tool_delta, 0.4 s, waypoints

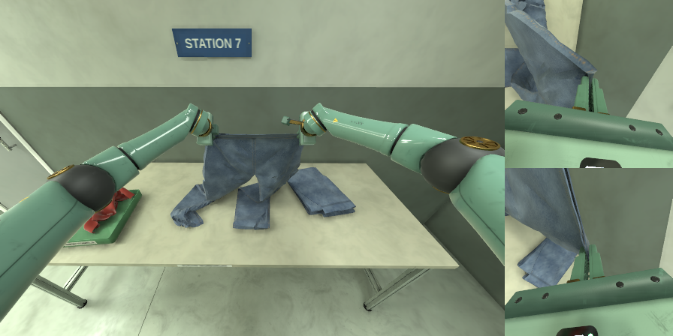R 195 310 633, 1 61 79, 1 -79 61, 4. L -167 312 637, 2 61 79, 1 -79 61, 4. Base. Head 0 37. Camera 1572, 0 60 80, 100 0 0

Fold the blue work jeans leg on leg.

R497500501500499500496 L505499502500502500496 B446452500 E500501
